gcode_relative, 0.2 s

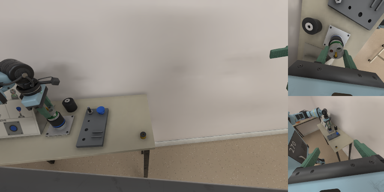R 365 -284 434, 24 88 -41, 97 -24 4, 110. L 432 452 131, 0 1 -100, -94 -35 0, 46. Base. Head 4 46. Camera 96 6 601, 69 5 -72, 7 -100 0

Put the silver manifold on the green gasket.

T2 G91 G1 X-0.1 Y-0.2 Z-5.3 A0.0 B0.0 C0.0 S36.2
